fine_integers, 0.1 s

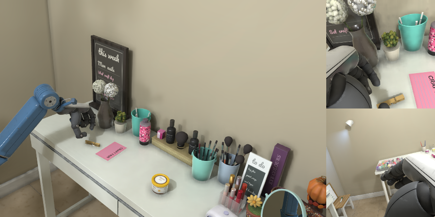R 630 25 263, 42 72 -55, 91 -30 30, 136, tips 21 -15 175, 30 148 177, 6 149 178, -18 150 173, -40 147 146. L 371 833 61, 35 14 -93, 39 -92 1, 24, tips 23 -34 155, 24 -97 156, 9 -62 105, -14 -57 94, -30 -55 85. Camera 1374 87 883, -54 69 -48, 76 65 8
63004,2464,26295,-19152,-16333,-12845,13630,2121,-1540,17530,2994,14844,17698,561,14914,17795,-1781,14968,17270,-3989,14701,14587,37069,83289,6135,-29595,-5997,-5747,2387,2334,-3427,15530,2378,-9719,15646,871,-6169,10533,-1400,-5724,9409,-3006,-5530,8468

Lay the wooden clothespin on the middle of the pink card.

63026,2439,26298,-19143,-16330,-12866,13630,2121,-1539,17530,2995,14843,17699,560,14914,17796,-1782,14967,17270,-3990,14700,14588,37352,83633,3081,-29553,-6002,-5692,2251,2340,-3574,15456,2371,-9774,15646,864,-6159,10563,-1410,-5743,9431,-2971,-5530,8469
